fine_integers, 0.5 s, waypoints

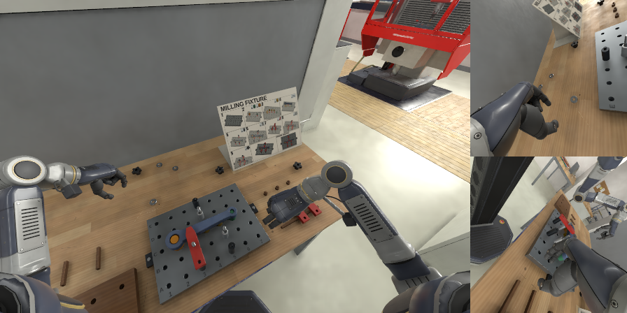R 355 -138 941, 19 11 -98, -46 89 1, 41, tips 16 18 124, 24 74 126, 7 75 126, -10 40 66, -21 39 60. L 436 398 988, 0 0 -100, -90 44 0, 20, tips 15 -22 124, 15 -71 126, 6 -43 74, -10 -40 66, -21 -39 59. Base. Head 0 46. Camera 113 0 1481, 70 0 -72, 0 -100 0
35550,-13797,94125,-6889,28451,954,4107,1557,1842,12430,2372,7415,12558,666,7483,12575,-988,3970,6562,-2115,3915,5976,43629,39766,98756,16616,-26609,39,2038,1514,-2206,12385,1541,-7146,12580,643,-4341,7424,-997,-3998,6599,-2106,-3910,5944,0,0,0,-25,7983

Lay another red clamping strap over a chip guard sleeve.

42840,-22995,91173,-6933,28509,798,4121,1550,1800,12444,2371,7433,12561,663,7536,12603,-992,3955,6556,-2085,3919,5981,43635,39752,98782,16623,-26613,37,2032,1526,-2201,12387,1536,-7117,12580,639,-4307,7415,-1008,-4024,6553,-2158,-3928,5905,6,9,-2,-33,7984
